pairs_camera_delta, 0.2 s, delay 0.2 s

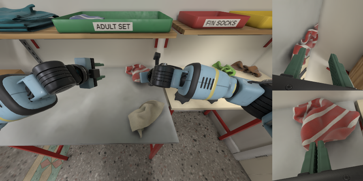R 57 -84 520, -17 -17 97, 98 -16 14, 3. L -168 -95 440, 23 -29 93, 0 -95 -30, 45. Base. Head 0 46. Camera 1191, 0 -70 -72

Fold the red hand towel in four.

R: position x=+0 y=+0 z=+0 grip=+3 | L: position x=+0 y=+0 z=+0 | base forward=+0 left=+4 turn_left=+0.0 | head pan=+0.0 tilt=+0.1
